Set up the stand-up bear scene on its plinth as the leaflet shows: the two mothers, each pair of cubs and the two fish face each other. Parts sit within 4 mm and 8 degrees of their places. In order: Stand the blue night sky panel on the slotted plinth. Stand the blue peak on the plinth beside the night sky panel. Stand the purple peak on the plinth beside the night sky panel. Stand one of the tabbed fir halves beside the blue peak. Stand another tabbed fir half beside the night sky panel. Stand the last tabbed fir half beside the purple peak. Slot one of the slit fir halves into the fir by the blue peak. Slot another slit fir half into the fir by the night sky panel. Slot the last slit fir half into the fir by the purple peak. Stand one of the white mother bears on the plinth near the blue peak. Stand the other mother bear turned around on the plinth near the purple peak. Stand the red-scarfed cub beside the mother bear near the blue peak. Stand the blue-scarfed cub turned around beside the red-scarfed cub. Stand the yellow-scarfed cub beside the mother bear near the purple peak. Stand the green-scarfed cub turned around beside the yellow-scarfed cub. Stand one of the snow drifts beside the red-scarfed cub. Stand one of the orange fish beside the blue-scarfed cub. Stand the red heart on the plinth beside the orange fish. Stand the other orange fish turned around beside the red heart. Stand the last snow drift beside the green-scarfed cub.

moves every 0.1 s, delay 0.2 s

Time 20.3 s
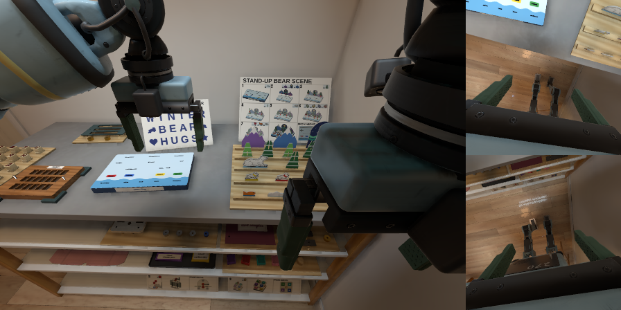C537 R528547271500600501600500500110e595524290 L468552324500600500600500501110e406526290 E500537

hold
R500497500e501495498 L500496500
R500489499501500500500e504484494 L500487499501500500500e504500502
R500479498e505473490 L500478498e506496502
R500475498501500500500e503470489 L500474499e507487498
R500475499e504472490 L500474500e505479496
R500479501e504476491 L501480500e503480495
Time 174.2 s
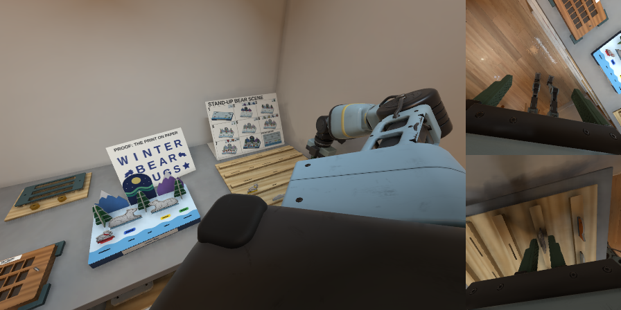C534 R592627409500600500542500409020e595538340 L393556246500600500544500590110e399535177 E437534

hold
hold
R500495500
R500487500
R497479498500498500500
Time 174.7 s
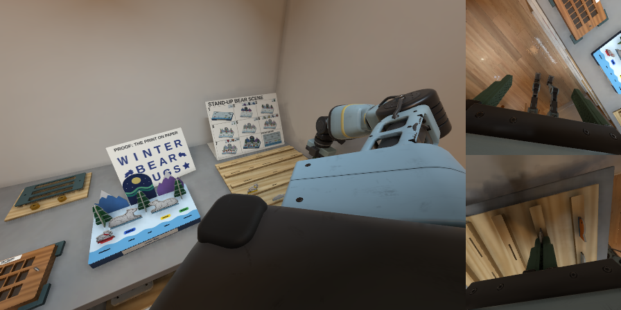C534 R592628409500600500542500409003e595538340 L393556246500600500544500590110e399534177 E437534

R492472496500496500500
R480471491500489500500
R466474485500482500500e508486487
R455480480500476500500
R449484478500473501500
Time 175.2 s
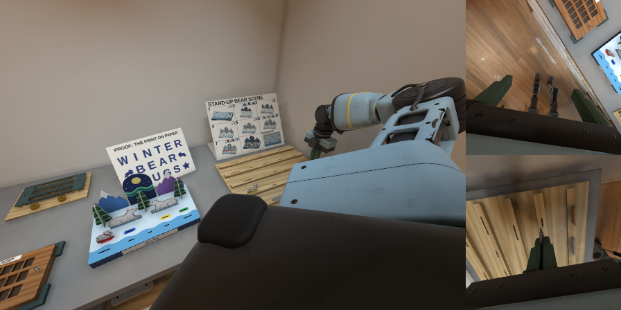C534 R585615406501600500553500415003e597532336 L393556246500600500544500590110e399535177 E437534

R445488476499471501500
R445491476499471500500
R444494476500471500500
R444495476500470500500
R445496475500470500500
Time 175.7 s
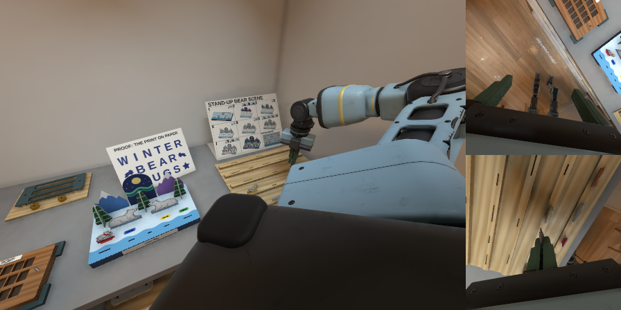C534 R557608394500600500588500453003e598527333 L393557246500600500544500590110e399535177 E437534

R444498475499471500500e488511517
R444498476499471501500e485516521
R444499476500470501500e481517523
R445500476500470500500e477518525
R445501476500471500500e470525528
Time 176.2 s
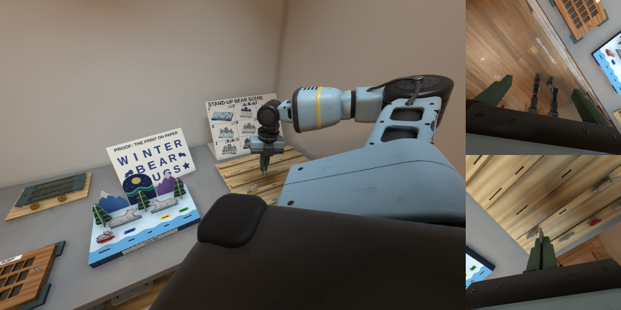C534 R526606380500600500600500508003e591531341 L393557246500600500544500590110e399535177 E437534

R445501476500471500500
R445502476500471500500
R445503476500470500500
R444503476500470501500
R444504476500471501500
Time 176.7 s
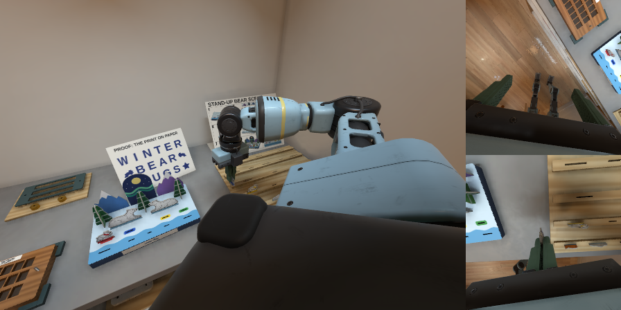C534 R499607368500600500583500556003e574545356 L393557246500600500544500590110e399535177 E437534

R445504476500471500500
R445505476501471500500
R444506476501471501500e440522502
R445507477500471500500
R446507477500471500500
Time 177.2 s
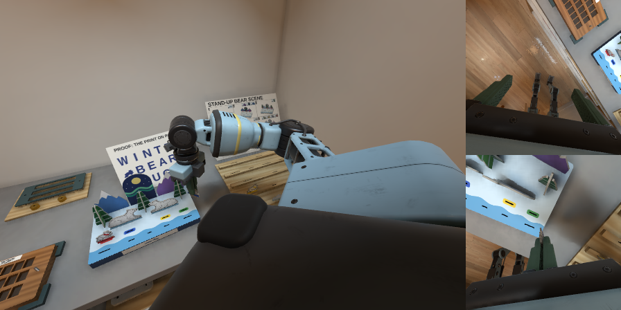C534 R468609354500600500540500592003e544564363 L393557246500600500544500590110e399535177 E437534

R446509476500471501500
R446509476501471501500
R451510479501474501500
R456511481500477501500
R464513485500481501500
